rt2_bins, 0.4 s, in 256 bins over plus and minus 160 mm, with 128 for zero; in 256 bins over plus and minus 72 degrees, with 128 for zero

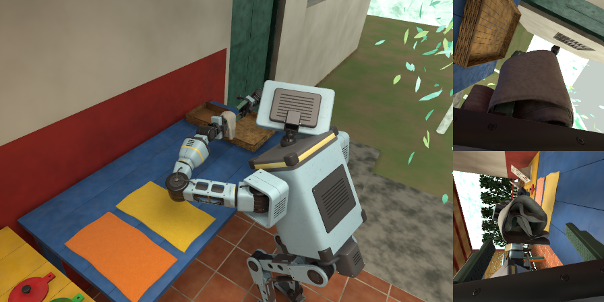R 565 -109 250, -11 98 -17, 36 -12 -93, 108. L 547 -21 248, 27 -95 -17, 23 -11 97, 31. Base. Camera -439 1012 1090, 56 -59 -59, -70 -71 5

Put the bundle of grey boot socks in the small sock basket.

0 129 135 121 131 128 130 5 128 128 130 103 208 127 182 128 128 128
